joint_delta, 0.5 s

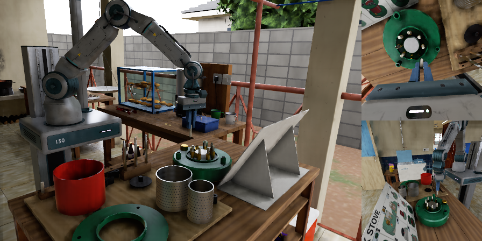R joints -41 38 -4 94 3 49 52, 489 344 992, 0 -1 -100, -27 -96 1, 9. Torso joints 591. Camera 1156 -418 1279, -67 70 -26, 72 69 2

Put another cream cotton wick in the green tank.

R499538503496503463501499
